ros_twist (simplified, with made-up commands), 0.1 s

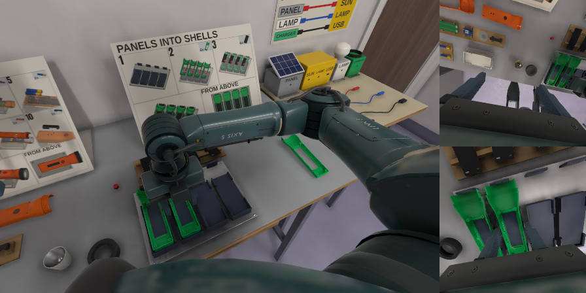R 362 -64 35, 0 0 -100, -1 -100 0, 50. L 367 216 244, 0 0 -100, 0 -100 0, 110. Base. Head -26 46. Camera 102 -36 475, 63 -31 -72, -44 -90 0

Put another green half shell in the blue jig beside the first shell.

right_twist: {linear: {x: 0.000, y: 0.001, z: 0.015}, angular: {x: 0.00, y: 0.00, z: 0.00}}
right_gripper: {position: 0.056}
left_twist: {linear: {x: 0.000, y: 0.000, z: 0.000}, angular: {x: 0.00, y: 0.00, z: 0.00}}
left_gripper: {position: 0.110}
cmd_vel: {linear: {x: 0.000, y: 0.000}, angular: {z: 0.00}}
head: {pan: 0.00, tilt: 0.00}
